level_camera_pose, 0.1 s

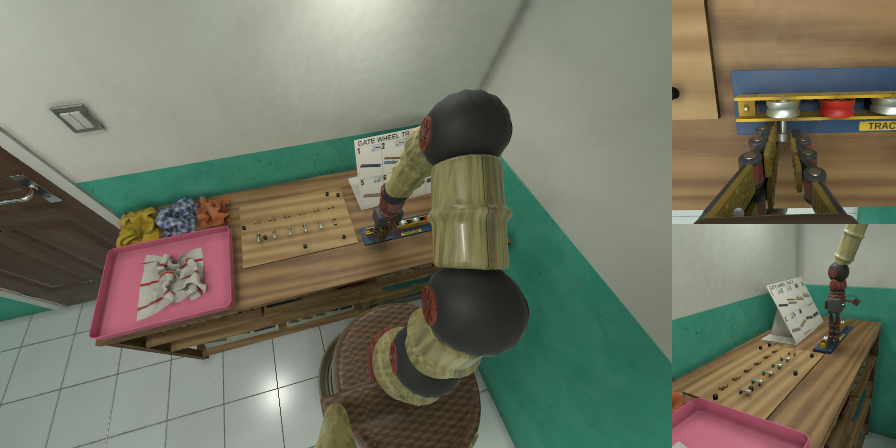R 177 879 479, 0 100 0, 96 0 26, 12. Base. Camera 931, 0 85 52, 100 0 0
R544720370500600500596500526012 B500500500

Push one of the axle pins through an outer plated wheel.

R544720370500600500596500527028
